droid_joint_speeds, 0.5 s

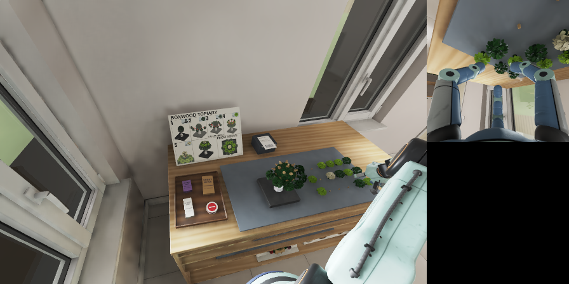R joints 71 65 66 43 21 -115, 281 -717 877, 34 -44 -83, 94 20 28, 52, tips 0 -34 146, 29 17 146, -30 17 146. Torso joints 322. Base. Head -20 42. Camera 46 181 1580, 70 -25 -67, -34 -94 0

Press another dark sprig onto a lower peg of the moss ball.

[0.00, 0.08, -0.04, 0.06, -0.04, -0.07, 0.63, 0.000, 0.000, 0.000, 0.000, 0.000, 0.000, 0.000, 0.000, 0.000, 0.000, 0.000, 0.000, 0.000, 0.00, 0.00]
